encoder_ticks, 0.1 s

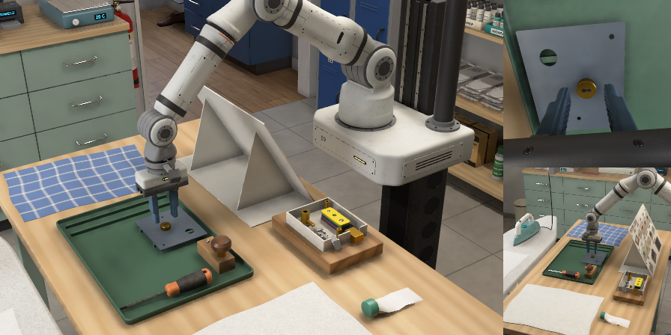R joints -1 50 86 0 43 92, 675 14 59, 1 0 -100, 100 0 1, 36. Torso joints 609. Base. Camera 1240 1314 933, -46 -75 -47, -84 54 -2
2033,2621,3029,2046,2538,3091,36,609,0,0,2048

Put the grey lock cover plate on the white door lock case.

2036,2629,3029,2046,2531,3088,36,609,0,0,2048
